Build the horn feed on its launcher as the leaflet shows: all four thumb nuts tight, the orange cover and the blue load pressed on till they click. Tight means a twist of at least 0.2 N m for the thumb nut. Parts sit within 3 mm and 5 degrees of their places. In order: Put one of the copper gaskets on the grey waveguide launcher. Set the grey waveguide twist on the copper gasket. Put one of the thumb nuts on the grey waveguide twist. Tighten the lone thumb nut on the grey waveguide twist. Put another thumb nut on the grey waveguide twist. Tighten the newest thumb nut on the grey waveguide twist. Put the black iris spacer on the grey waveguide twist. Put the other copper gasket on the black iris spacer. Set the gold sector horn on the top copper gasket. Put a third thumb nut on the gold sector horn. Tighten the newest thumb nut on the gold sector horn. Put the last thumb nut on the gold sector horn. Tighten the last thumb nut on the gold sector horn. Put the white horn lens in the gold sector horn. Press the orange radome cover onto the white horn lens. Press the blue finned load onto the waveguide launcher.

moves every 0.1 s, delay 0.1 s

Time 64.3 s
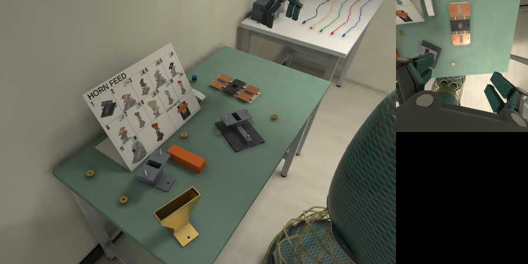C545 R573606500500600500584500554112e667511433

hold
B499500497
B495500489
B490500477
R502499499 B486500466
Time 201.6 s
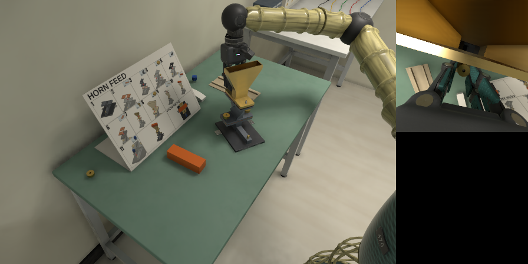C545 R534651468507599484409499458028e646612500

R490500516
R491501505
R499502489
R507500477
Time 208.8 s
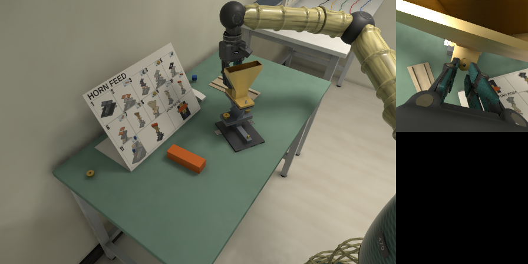C545 R533651471506599484406500465023e647612500

hold
hold
R501500499500505500500
R501500500500510500500
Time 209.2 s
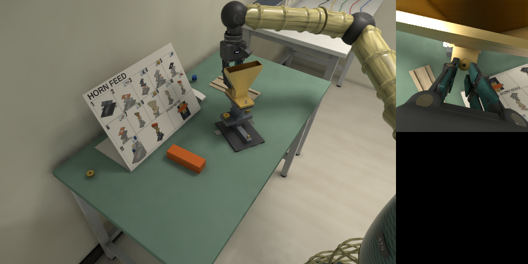C545 R533651471505599484405500469023e647612500

R502500500500512500500
R502500500500511500500
R501500499500507500500
hold
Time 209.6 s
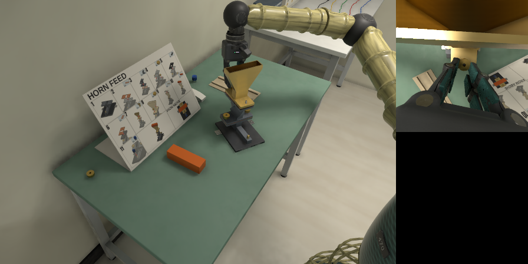C545 R534651471502599483401500485023e649614500

R500500499
hold
R500500499500500500514
R500500499500500500504
hold
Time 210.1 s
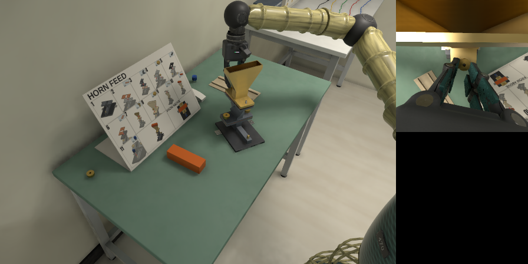C545 R534651471502599483401500486028e649614501

hold
R500500499500498500500
R499500499500492500500
R498500498500485500500
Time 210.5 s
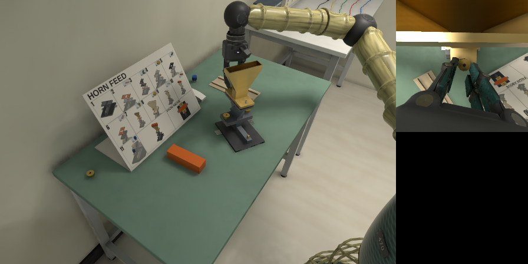C545 R534651471503598483401500484027e649613500

R502500494500481500500
R506501492500482500500
R501500505500489500500e496502500
R494500518
